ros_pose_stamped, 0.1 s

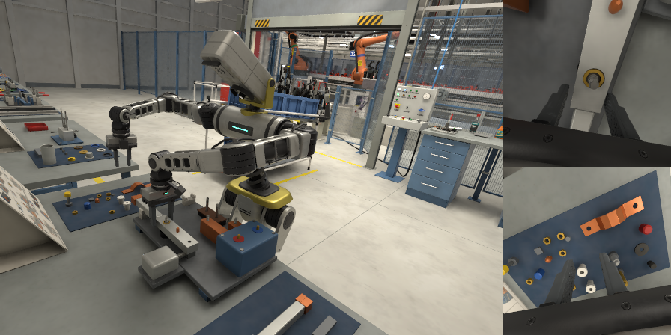R 326 -454 147, 0 0 -100, -97 26 0, 36. L 393 -69 76, 0 0 -100, 100 -9 0, 52. Base. Camera 865 646 588, -75 -57 -34, -63 77 10
right_pose: {position: {x: 0.3259, y: -0.4543, z: 0.1469}, orientation: {x: 0.609, y: -0.793, z: 0.000, w: 0.002}}
right_gripper: {position: 0.0356}
left_pose: {position: {x: 0.3929, y: -0.0693, z: 0.0756}, orientation: {x: -0.739, y: -0.673, z: 0.000, w: 0.003}}
left_gripper: {position: 0.0517}
base: {forward: 0.0000, left: 0.0000, turn_left: 0.000}

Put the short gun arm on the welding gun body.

right_pose: {position: {x: 0.3259, y: -0.4543, z: 0.1473}, orientation: {x: 0.609, y: -0.793, z: 0.000, w: 0.002}}
left_pose: {position: {x: 0.3937, y: -0.0656, z: 0.1045}, orientation: {x: -0.744, y: -0.669, z: 0.000, w: 0.002}}
